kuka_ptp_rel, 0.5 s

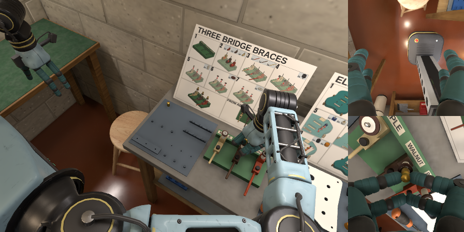R joints 71 64 -76 85 83 -86 54, 506 -392 934, 0 1 -100, 82 -57 0, 6, tips 19 -12 108, 19 11 109, -19 6 108, -19 -6 108. L joints -7 127 13 140 -62 65 -39, 318 250 1047, 0 0 -100, 0 -100 0, 112, tips 19 66 131, 19 -66 131, -19 -66 131, -19 66 131. Torso joints 732. Base. Camera 93 -344 1553, 51 29 -81, 52 -86 2

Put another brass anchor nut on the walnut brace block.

R: PTP_REL {A1 0.16, A2 0.14, A3 -0.20, A4 3.96, A5 -0.30, A6 -0.12, A7 65.33}
R: GRIP(0.0)
L: PTP_REL {A1 0.48, A2 -0.07, A3 0.22, A4 -0.15, A5 0.55, A6 0.56, A7 -0.23}
SET_torso({t1 -3.1})
